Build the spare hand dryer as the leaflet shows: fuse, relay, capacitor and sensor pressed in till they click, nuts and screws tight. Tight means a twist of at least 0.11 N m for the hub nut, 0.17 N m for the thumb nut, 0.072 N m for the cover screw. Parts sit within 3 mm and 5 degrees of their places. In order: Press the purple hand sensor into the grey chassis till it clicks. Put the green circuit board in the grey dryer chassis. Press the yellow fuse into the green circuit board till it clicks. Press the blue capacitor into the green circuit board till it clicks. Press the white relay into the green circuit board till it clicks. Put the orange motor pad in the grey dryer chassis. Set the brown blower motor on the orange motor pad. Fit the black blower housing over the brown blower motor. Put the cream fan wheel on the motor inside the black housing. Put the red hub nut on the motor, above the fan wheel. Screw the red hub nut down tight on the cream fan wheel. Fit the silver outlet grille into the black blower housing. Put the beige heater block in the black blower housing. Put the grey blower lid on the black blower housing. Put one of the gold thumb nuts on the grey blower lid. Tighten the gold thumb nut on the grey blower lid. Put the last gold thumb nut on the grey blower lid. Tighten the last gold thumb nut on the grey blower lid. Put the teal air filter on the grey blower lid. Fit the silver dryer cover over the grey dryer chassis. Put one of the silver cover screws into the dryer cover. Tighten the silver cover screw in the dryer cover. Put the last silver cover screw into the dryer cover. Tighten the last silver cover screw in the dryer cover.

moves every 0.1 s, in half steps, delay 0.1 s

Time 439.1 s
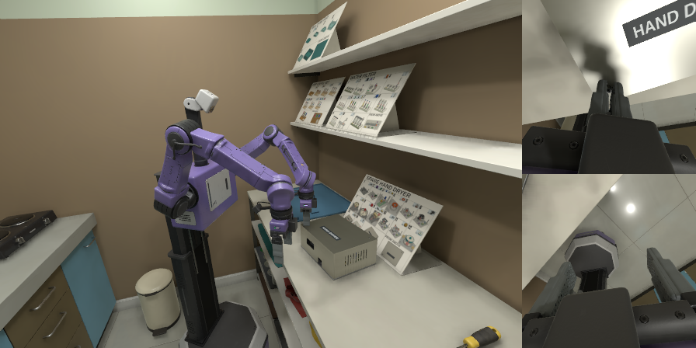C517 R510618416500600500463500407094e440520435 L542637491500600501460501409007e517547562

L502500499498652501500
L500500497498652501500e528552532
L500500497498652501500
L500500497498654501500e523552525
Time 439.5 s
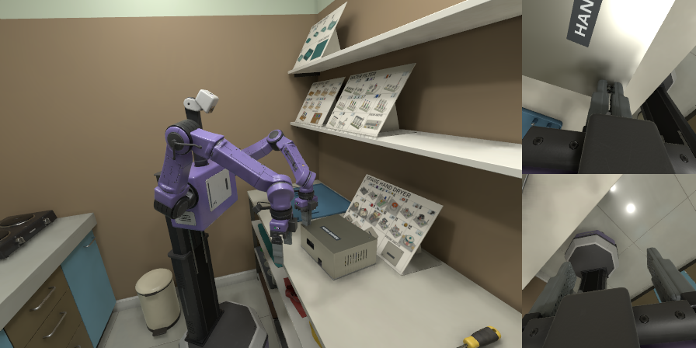C517 R510618416500600500463500407094e440520435 L543637491500600501406500466007e521554567

L500500497498654501500
L499500498500654500500e520554520
L499500498497652500500
L499500498498652501500
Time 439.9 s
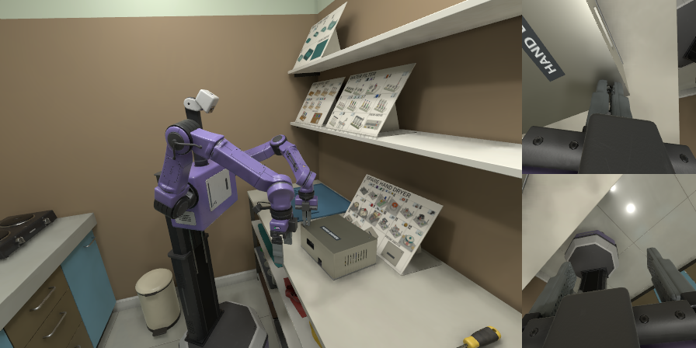C517 R510618416500600500463500407094e440520435 L543637491500600501411499545007e524562570

L499500498498652501500e513550515
L499502498500652500500
L499500498500652500500
L499500498498652501500e509546509
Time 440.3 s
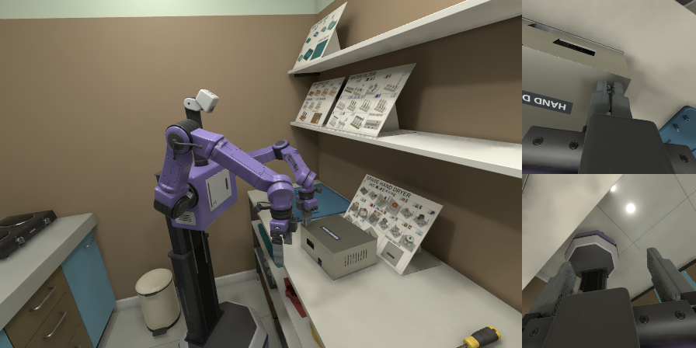C517 R510618416500600500463500407094e440520435 L543637491500600501471499596007e526569572

L499500498498654501500
L497500500498646501500e507550510
L498500501500608500500
L498500501500564500500
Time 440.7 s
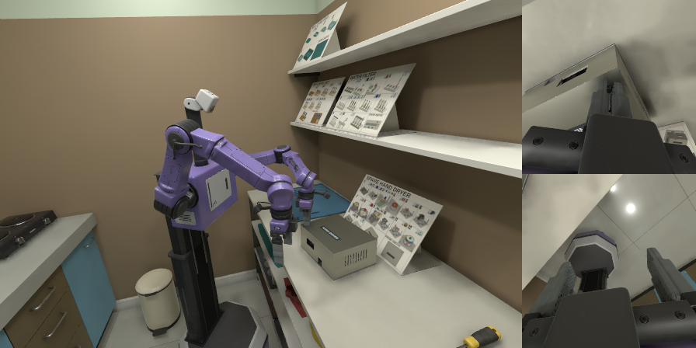C517 R510618416500600500463500407094e441520435 L543637491500600500554500584007e527575573

hold
hold
hold
hold
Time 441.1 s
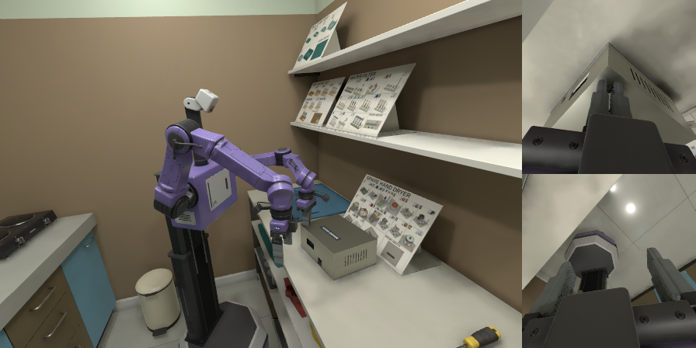C517 R510618416500600500463500407094e441520435 L543637491500600500564500577007e527577573

L498500501500454500514
L498500501500410500509
L498500501500370500500e495462496
L500498500500354500500
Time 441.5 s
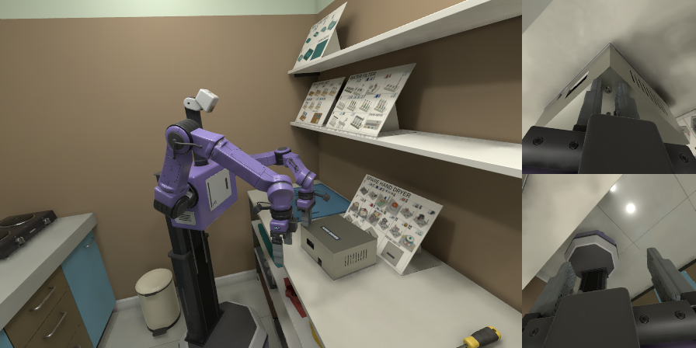C517 R510618416500600500463500407094e441520435 L543637491500600500543500590016e527573573

L500500500500350500500e493460493
L502498499500348500500
L500500500500348500500e490458490
L500498500500348500500
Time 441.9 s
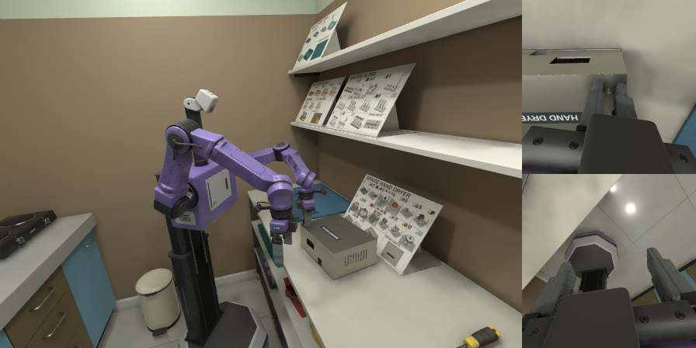C517 R510618416500600500463500407094e440520436 L543637491500600500466500594016e526566571

L500498500500348500500e488456487
L500498500500346500500
L500500500500346500500e484454482
L500500500500346500500
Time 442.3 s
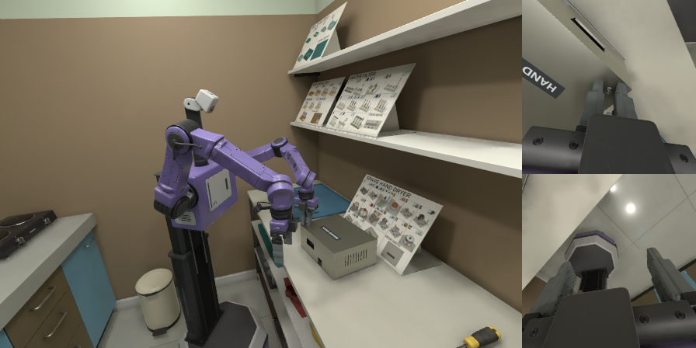C517 R510618416500600500463500407094e440520436 L543637491500600500408500540016e523559569

L500500500500348500500e480454480
L500498500500348500500
L500498500500348500500e477454475
L500498500500348500500
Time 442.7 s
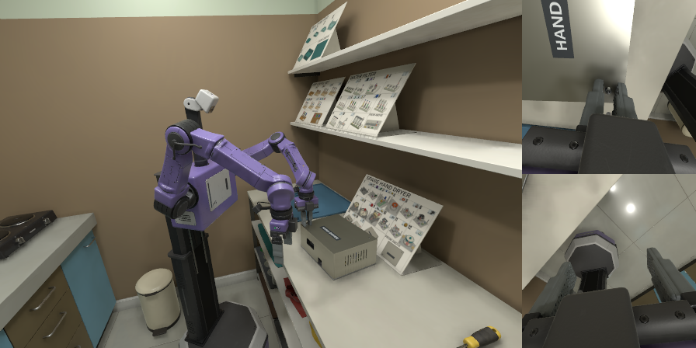C517 R510618416500600500463500407094e440520436 L543637491500600500408500461016e520552565

L500500500500348500500e472454468
L500500500500348500500
L501500502500346500500e467456465
L501498502500346500500
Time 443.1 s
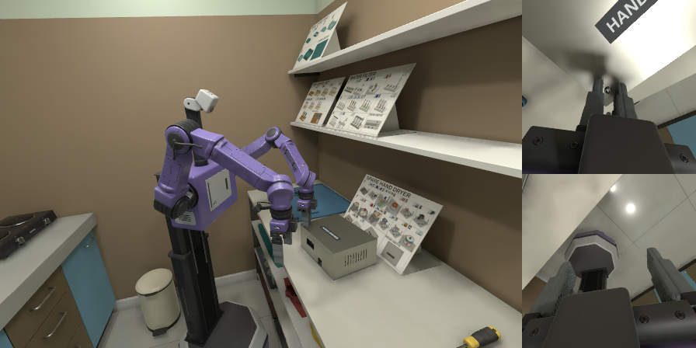C517 R510618416500600500463500407094e440520435 L542638491500600500465500406016e515544560

L500498500500346500500
L500498500500354500500e461464459
L500498500500392500500
L500500500500444500484
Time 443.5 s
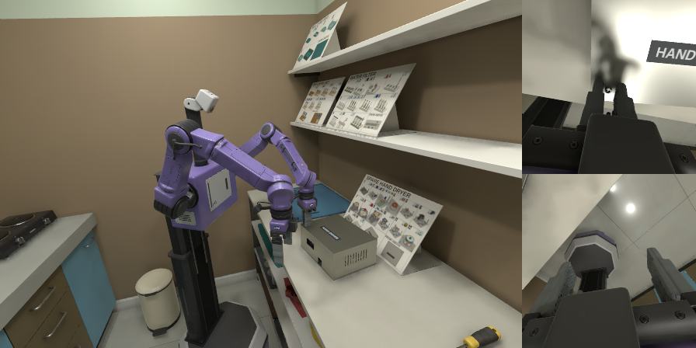C517 R510618416500600500463500407094e440520436 L543637491500600500549500413016e510539554

L500500500500518500500
L500500500500582500500
L500500500500624500500e535532539
L500500500500644500500
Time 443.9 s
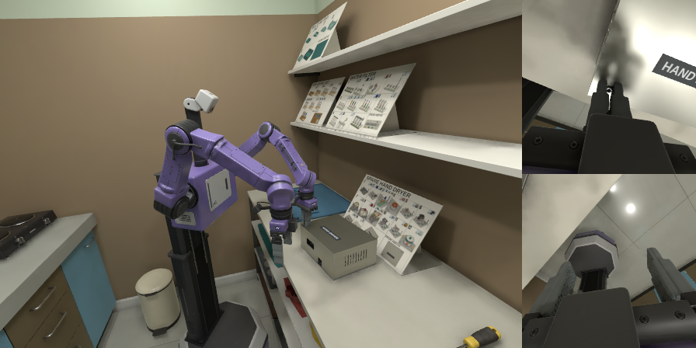C517 R510618416500600500463500407094e440520436 L542637491500600501537501407007e511540556

L502500499498650501500
L502500499498652501500e540550542
L502500499498652501500
L502500499498652501500e534554537
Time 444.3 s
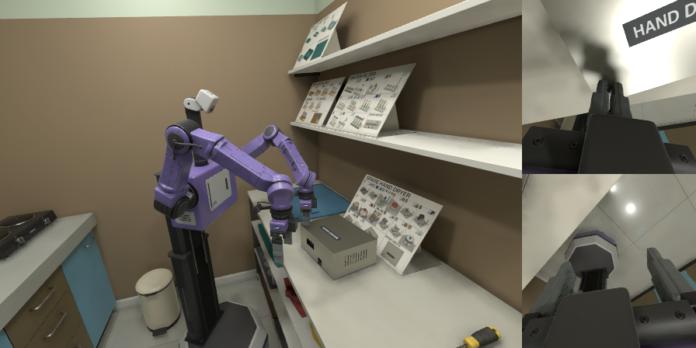C517 R510618416500600500463500407094e440520435 L542637491500600501451501413007e517547562

L502500499498652501500
L500500497500654500500e527552530
L500500497499654498500
L500500497498654501500e523552525
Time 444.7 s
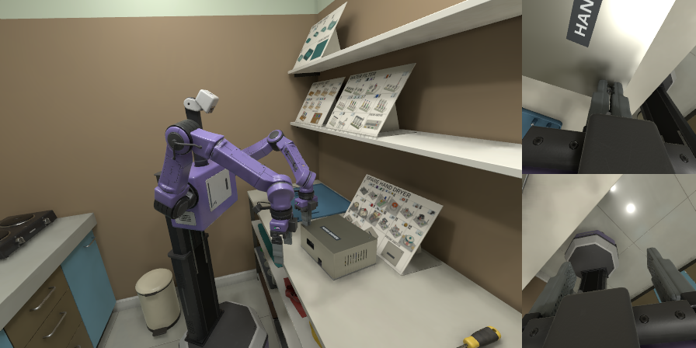C517 R510618416500600500463500407094e440520436 L543637491500600501403500476007e521555567

L500500497498652501500
L499500498498652501500e520554520
L499500498498652501500
L499500498498652501500
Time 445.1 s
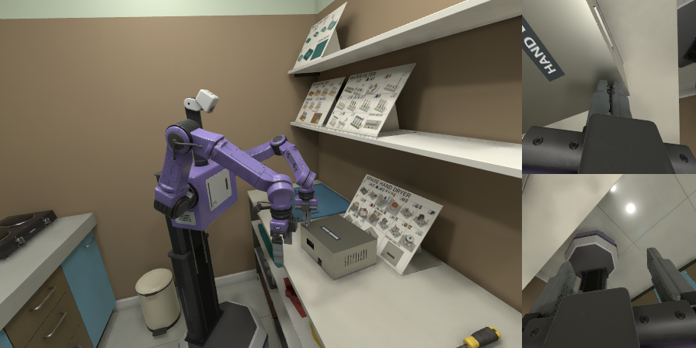C517 R510618416500600500463500407094e440520435 L543637491500600501411500545007e524562570

L498500497498652501500e512548513
L498500497500654500500
L498500497500654500500e510548510
L499500498498654501500
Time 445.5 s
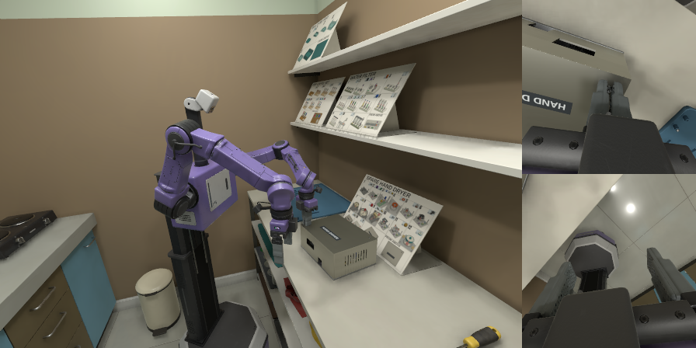C517 R510618416500600500463500407094e440520435 L543637491500600501481499598007e526569572

L497500500498652501500e509552509
L497500500498638501514
L497500500500562500510
L498500501500474500500
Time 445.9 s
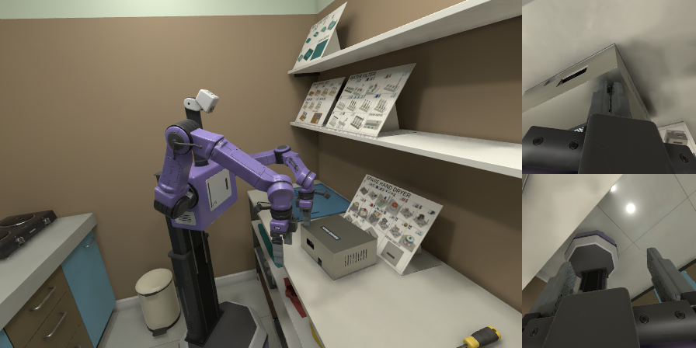C517 R510618416500600500463500407094e440520435 L543637491500600500547500588021e527575573

L498500501500402500500e496472495
R500500500 L500500500500366500500
L500500500500352500500e494464495
L500500500500348500500
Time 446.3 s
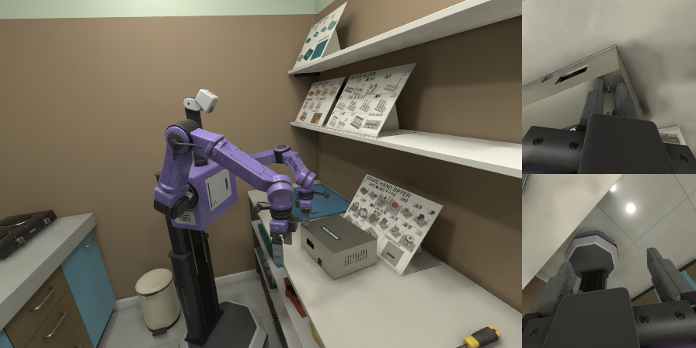C517 R510618416500600500463500407094e440520435 L543638491500600500506500600017e526570572

L500500500500346500500
L500500500500346500500e489454488
L500498500500346500500
L500498500500348500500e487456485
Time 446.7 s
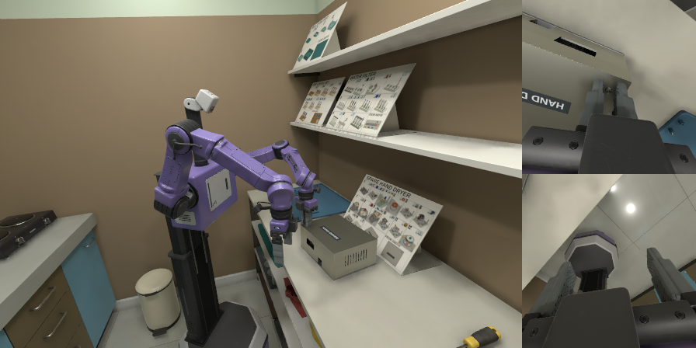C517 R510618416500600500463500407094e441520435 L543638491500600500431500572017e525563570

L500498500500348500500
L500500500500348500500e482454481
L500500500500348500500
L500500500500348500500e479454478
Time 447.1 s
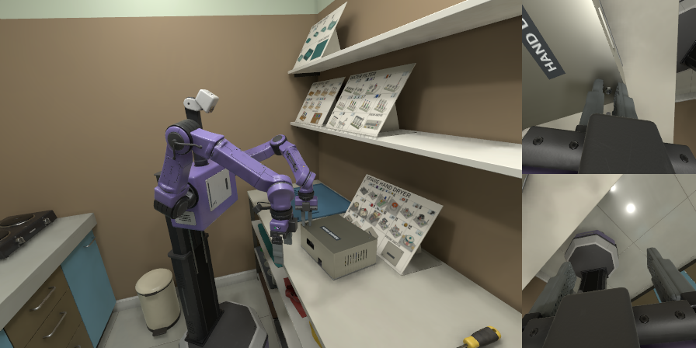C517 R510618416500600500463500407094e440520436 L543638491500600500400500500017e522556568

L500498500500348500500
L501498502500346500500e476454473
L500498500500346500500
L500500500500346500500
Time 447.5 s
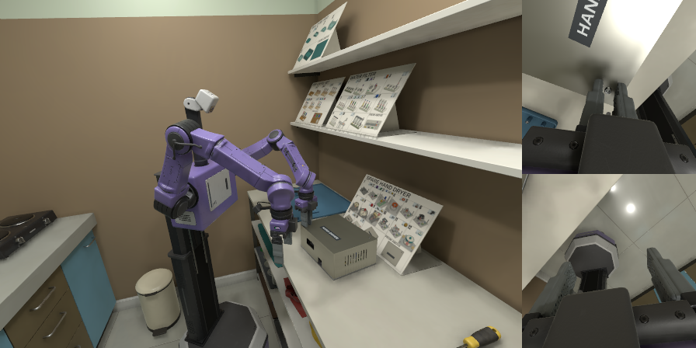C517 R510618416500600500463500407094e441520435 L543638491500600500431500428017e518548563

L500500500500348500500e467456465
L500500500500348500500
L500498500500348500500
L501498502500356500500e462462461
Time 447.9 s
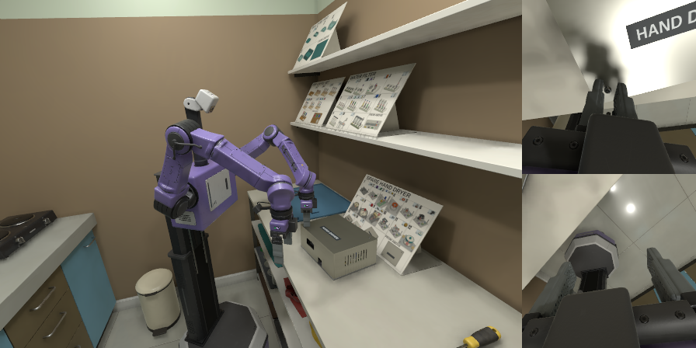C517 R510618416500600500463500407094e441520435 L542638491500600500505500400017e513541557

L501498502500392500500
hold
hold
hold
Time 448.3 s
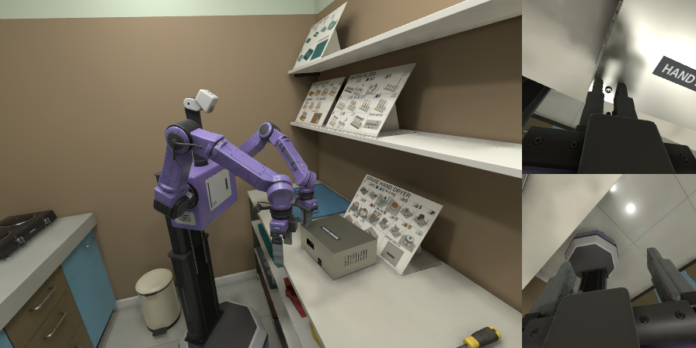C517 R510618416500600500463500407094e441520435 L543637491500600500557500418017e509538553

L500500500500498500500
hold
hold
hold
L500500500500544500483
